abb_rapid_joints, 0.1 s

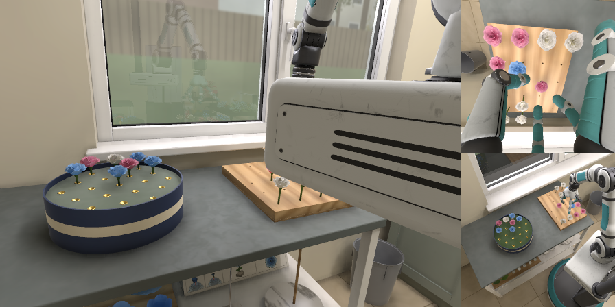R joints 30 29 113 4 37 -59, 489 -236 198, 4 3 -100, 91 42 5, 56, tips 0 -36 147, 113 -37 129, 21 29 147, -21 29 146, -113 -37 129. Torso joints 767. Base. Camera 8 370 347, 76 -59 -28, -61 -79 3
MoveAbsJ [30.3,28.8,113.3,4.5,36.9,-58.9], vmax, fine, tool0;
g_MoveTo 55.6;
Set_thumb [0.0,-36.0,146.6];
Set_index [112.7,-36.8,129.0];
Set_middle [20.9,29.0,146.8];
Set_ring [-21.1,28.7,146.3];
Set_little [-112.7,-36.6,129.3];
Set_torso [766.6];
Set_base [0.0,0.0,0.0];

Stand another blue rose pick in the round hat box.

MoveAbsJ [35.1,30.0,112.9,4.5,36.3,-63.7], vmax, fine, tool0;
Set_thumb [0.0,-36.4,146.6];
Set_index [112.5,-36.6,129.1];
Set_middle [20.9,29.2,146.8];
Set_ring [-21.3,28.8,146.3];
Set_little [-112.0,-36.4,129.8];
